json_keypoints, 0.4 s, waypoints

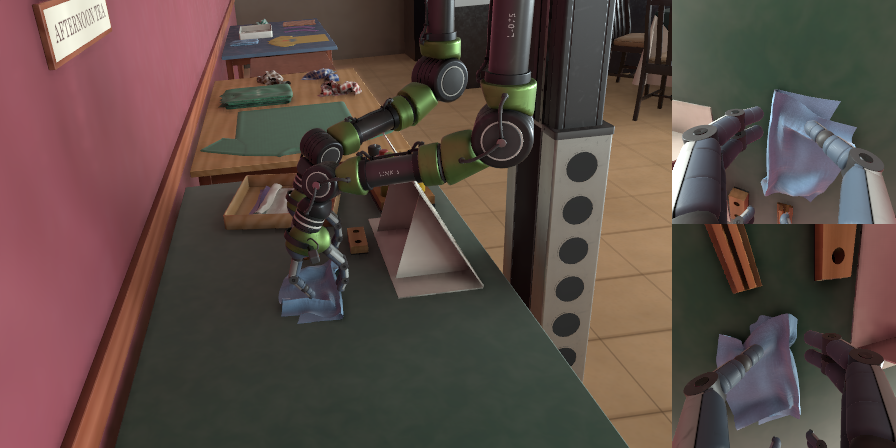R 392 -90 73, -23 0 -97, -97 5 23, 45, tips 0 -32 146, 12 30 147, -12 30 147. L 402 99 69, -23 0 -97, 97 1 -23, 45, tips 0 32 146, 12 -31 146, -12 -30 147. Base. Camera 451 1231 743, -7 -90 -42, -99 11 -7
{"right": {"points": [419.6, -90.0, 189.8, 423.6, -92.2, 65.6, 360.8, -88.7, 80.3], "thumb": [0.0, -31.6, 145.5], "index": [11.5, 29.9, 146.9], "middle": [-11.5, 30.2, 147.0]}, "left": {"points": [429.4, 99.1, 186.1, 433.9, 99.0, 61.8, 370.4, 98.4, 76.6], "thumb": [0.0, 31.7, 145.7], "index": [11.5, -30.7, 146.3], "middle": [-11.5, -30.4, 146.7]}, "base": [0.0, 0.0, 0.000]}

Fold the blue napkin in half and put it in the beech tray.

{"right": {"points": [462.4, -86.9, 195.3, 483.5, -87.3, 71.1, 407.6, -86.9, 81.8], "thumb": [0.0, -38.8, 145.5], "index": [11.5, 38.4, 146.9], "middle": [-11.5, 38.3, 147.0]}, "left": {"points": [465.1, 95.8, 193.9, 486.6, 96.0, 69.8, 410.4, 95.3, 80.4], "thumb": [0.0, 39.1, 145.7], "index": [11.5, -37.8, 146.3], "middle": [-11.5, -37.9, 146.7]}, "base": [0.0, 0.1, 0.000]}
